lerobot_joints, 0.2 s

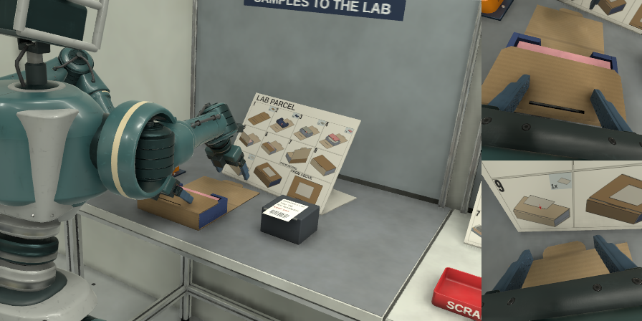R joints 88 3 -123 36 -94 46 57, 732 -132 46, 55 -11 -83, -20 -98 0, 95. L joints 105 -8 -129 109 -142 70 -49, 444 -73 67, 76 -15 -63, -20 -98 0, 95. Torso joints 424. Base. Camera -746 -704 665, 88 33 -34, 36 -93 6
{"right_j1.pos": 87.6, "right_j2.pos": 3.0, "right_j3.pos": -123.0, "right_j4.pos": 35.8, "right_j5.pos": -93.6, "right_j6.pos": 46.0, "right_j7.pos": 56.7, "right_grip.pos": 86, "left_j1.pos": 105.0, "left_j2.pos": -8.5, "left_j3.pos": -129.4, "left_j4.pos": 109.3, "left_j5.pos": -141.7, "left_j6.pos": 70.0, "left_j7.pos": -49.2, "left_grip.pos": 86, "t1.pos": 423.5, "forward.pos": 0.0, "left.pos": 0.0, "turn_left.pos": 0.0}

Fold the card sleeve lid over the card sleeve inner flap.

{"right_j1.pos": 87.2, "right_j2.pos": 2.5, "right_j3.pos": -123.0, "right_j4.pos": 34.6, "right_j5.pos": -93.8, "right_j6.pos": 45.5, "right_j7.pos": 56.5, "right_grip.pos": 86, "left_j1.pos": 104.5, "left_j2.pos": -8.4, "left_j3.pos": -129.6, "left_j4.pos": 108.9, "left_j5.pos": -141.3, "left_j6.pos": 69.2, "left_j7.pos": -49.5, "left_grip.pos": 86, "t1.pos": 423.1, "forward.pos": 0.0, "left.pos": -0.1, "turn_left.pos": 0.0}
